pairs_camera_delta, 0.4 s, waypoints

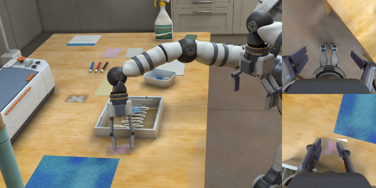R -62 170 1245, 9 100 3, -99 9 -5, 47. L 331 13 1071, 7 87 49, -57 -36 74, 120. Camera 773, -8 -87 -48

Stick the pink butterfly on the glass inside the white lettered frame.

R: position x=-9 y=+8 z=+4 rotation rx=+0.1 ry=-0.1 rz=+0.2 grip=-1 | L: position x=-1 y=+1 z=+0 rotation rx=+0.0 ry=+0.0 rz=-0.1
